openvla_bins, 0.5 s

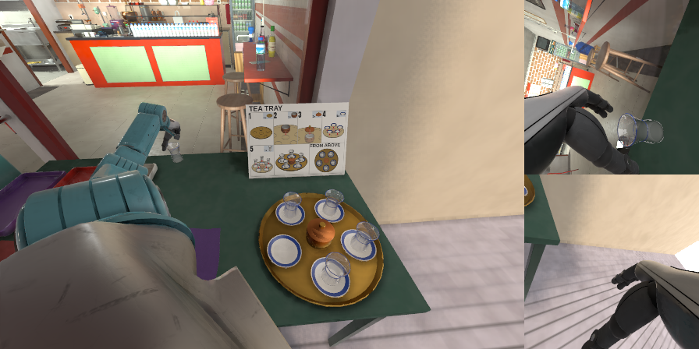R 424 412 232, 0 74 67, 79 -41 46, 96, tips 15 -12 123, 21 106 124, 4 106 125. L -396 -145 834, -39 60 70, -18 70 -70, 88, tips 15 4 124, 21 -98 126, 4 -99 126. Base. Head 52 42. Camera 572, 0 -74 -67

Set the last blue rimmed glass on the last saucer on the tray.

128 128 128 128 128 128 255 128 128 128 128 128 128 128 128 128 124 133 149 128 128 128 221 128 125 129 128 130 128 128 128 127 128 128 128 128 128
